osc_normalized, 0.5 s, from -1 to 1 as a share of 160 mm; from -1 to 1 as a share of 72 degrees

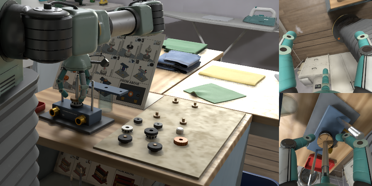R 516 -139 955, 0 0 -100, -92 38 0, 57, tips 0 -37 146, 32 18 146, -32 18 146. L 360 276 1176, 0 0 -100, 0 -100 0, 142, tips 0 82 147, 71 -41 147, -71 -41 147. Base. Camera -762 -519 1429, 94 12 -33, 15 -99 7

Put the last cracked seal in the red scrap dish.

[0.004, -0.004, -0.044, 0.000, 0.000, 0.000, 0.19, 0.000, 0.000, 0.000, 0.000, 0.000, 0.000, 0.000, 0.000, 0.000, 0.000, 0.000, 0.000, 0.000, 0.000, 0.000, -1.00, 0.000, 0.000, 0.000, 0.000, 0.000, 0.000, 0.000, 0.000, 0.000, 0.000, 0.000, 0.000]
